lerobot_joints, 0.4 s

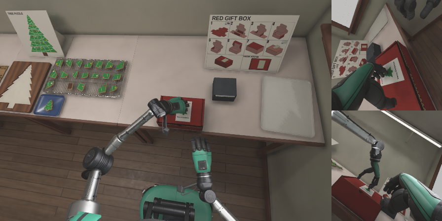R joints -7 44 -31 140 126 39 -104, 442 -103 942, 80 18 -57, 56 12 82, 22, tips 15 28 124, 20 65 125, 4 65 125, -12 65 121, -28 67 109. L joints 68 18 -56 81 52 -73 -27, 605 4 909, 28 25 -93, -34 93 14, 70, tips 15 -5 124, 21 -89 125, 4 -89 125, -12 -90 122, -28 -91 109. Torso joints 239. Base. Camera 267 -93 1764, 36 16 -92, 13 -98 -12
{"right_j1.pos": -7.4, "right_j2.pos": 43.6, "right_j3.pos": -30.7, "right_j4.pos": 140.3, "right_j5.pos": 126.0, "right_j6.pos": 39.2, "right_j7.pos": -103.6, "right_grip.pos": 23, "right_thumb_x.pos": 15.3, "right_thumb_y.pos": 27.8, "right_thumb_z.pos": 124.3, "right_index_x.pos": 20.5, "right_index_y.pos": 65.4, "right_index_z.pos": 125.3, "right_middle_x.pos": 4.3, "right_middle_y.pos": 64.9, "right_middle_z.pos": 125.2, "right_ring_x.pos": -12.4, "right_ring_y.pos": 65.4, "right_ring_z.pos": 121.4, "right_little_x.pos": -27.6, "right_little_y.pos": 67.4, "right_little_z.pos": 109.2, "left_j1.pos": 68.4, "left_j2.pos": 17.8, "left_j3.pos": -56.3, "left_j4.pos": 81.2, "left_j5.pos": 51.8, "left_j6.pos": -72.9, "left_j7.pos": -27.5, "left_grip.pos": 73, "left_thumb_x.pos": 14.7, "left_thumb_y.pos": -4.7, "left_thumb_z.pos": 124.1, "left_index_x.pos": 21.4, "left_index_y.pos": -89.4, "left_index_z.pos": 125.2, "left_middle_x.pos": 3.9, "left_middle_y.pos": -89.3, "left_middle_z.pos": 125.2, "left_ring_x.pos": -12.5, "left_ring_y.pos": -89.7, "left_ring_z.pos": 121.6, "left_little_x.pos": -28.2, "left_little_y.pos": -91.2, "left_little_z.pos": 108.6, "t1.pos": 238.7, "forward.pos": 0.0, "left.pos": 0.0, "turn_left.pos": 0.0}

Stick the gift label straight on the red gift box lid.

{"right_j1.pos": -8.9, "right_j2.pos": 46.1, "right_j3.pos": -28.7, "right_j4.pos": 141.3, "right_j5.pos": 126.9, "right_j6.pos": 38.7, "right_j7.pos": -102.2, "right_grip.pos": 23, "right_thumb_x.pos": 15.6, "right_thumb_y.pos": 28.6, "right_thumb_z.pos": 124.3, "right_index_x.pos": 20.5, "right_index_y.pos": 65.4, "right_index_z.pos": 125.3, "right_middle_x.pos": 4.4, "right_middle_y.pos": 64.9, "right_middle_z.pos": 125.2, "right_ring_x.pos": -12.3, "right_ring_y.pos": 64.9, "right_ring_z.pos": 121.2, "right_little_x.pos": -27.5, "right_little_y.pos": 66.9, "right_little_z.pos": 109.1, "left_j1.pos": 67.7, "left_j2.pos": 17.7, "left_j3.pos": -56.6, "left_j4.pos": 80.6, "left_j5.pos": 51.5, "left_j6.pos": -72.1, "left_j7.pos": -27.8, "left_grip.pos": 73, "left_thumb_x.pos": 14.7, "left_thumb_y.pos": -4.6, "left_thumb_z.pos": 124.1, "left_index_x.pos": 21.6, "left_index_y.pos": -90.1, "left_index_z.pos": 125.2, "left_middle_x.pos": 3.9, "left_middle_y.pos": -89.5, "left_middle_z.pos": 125.2, "left_ring_x.pos": -12.4, "left_ring_y.pos": -89.8, "left_ring_z.pos": 121.6, "left_little_x.pos": -28.0, "left_little_y.pos": -91.2, "left_little_z.pos": 108.8, "t1.pos": 238.6, "forward.pos": -0.1, "left.pos": 0.0, "turn_left.pos": 0.0}
